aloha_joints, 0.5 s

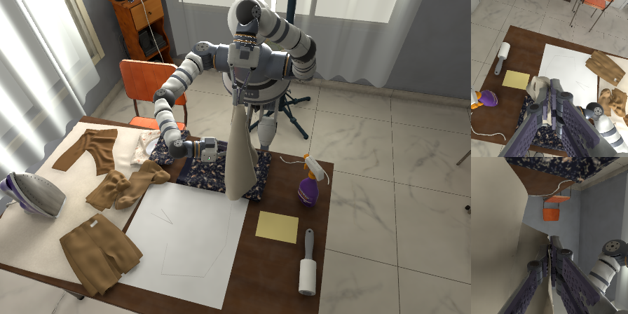R joints 104 21 94 61 -16 -73 -90, 456 58 176, -39 91 -17, -92 -39 0, 2. L joints 159 5 96 45 -87 -103 -125, 517 75 475, 59 1 -81, 21 -97 14, 2. Torso joints 382. Camera 1167 271 1064, -59 -19 -78, -27 96 -3
[2.769, 0.095, 1.670, 0.778, -1.524, -1.795, -2.183, 0.02, 1.813, 0.375, 1.634, 1.070, -0.286, -1.275, -1.567, 0.02, 0.382]

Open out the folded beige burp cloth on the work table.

[2.770, 0.095, 1.670, 0.779, -1.524, -1.795, -2.183, 0.00, 1.813, 0.375, 1.634, 1.071, -0.286, -1.275, -1.567, 0.00, 0.382]
